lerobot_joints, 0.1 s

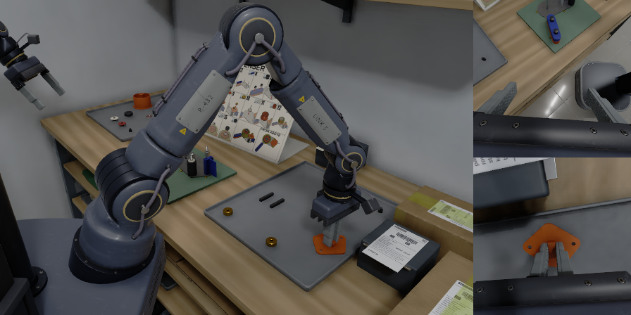R joints 56 23 -23 99 6 40 62, 175 -606 22, 0 0 -100, -63 78 0, 11. L joints 17 34 22 73 3 76 -91, 538 171 225, -2 -57 -82, -100 4 0, 110. Torso joints 480. Base. Camera -522 -411 607, 88 3 -47, 3 -100 0
{"right_j1.pos": 55.8, "right_j2.pos": 23.0, "right_j3.pos": -22.5, "right_j4.pos": 99.4, "right_j5.pos": 6.0, "right_j6.pos": 40.0, "right_j7.pos": 61.8, "right_grip.pos": 10, "left_j1.pos": 17.3, "left_j2.pos": 33.9, "left_j3.pos": 22.2, "left_j4.pos": 73.2, "left_j5.pos": 2.9, "left_j6.pos": 75.6, "left_j7.pos": -91.1, "left_grip.pos": 100, "t1.pos": 480.0, "forward.pos": 0.0, "left.pos": 0.0, "turn_left.pos": 0.0}

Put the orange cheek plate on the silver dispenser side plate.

{"right_j1.pos": 55.6, "right_j2.pos": 22.5, "right_j3.pos": -22.7, "right_j4.pos": 99.5, "right_j5.pos": 5.8, "right_j6.pos": 40.3, "right_j7.pos": 61.9, "right_grip.pos": 0, "left_j1.pos": 17.4, "left_j2.pos": 33.9, "left_j3.pos": 22.2, "left_j4.pos": 73.3, "left_j5.pos": 2.9, "left_j6.pos": 75.6, "left_j7.pos": -91.2, "left_grip.pos": 100, "t1.pos": 480.1, "forward.pos": 0.0, "left.pos": 0.0, "turn_left.pos": 0.0}
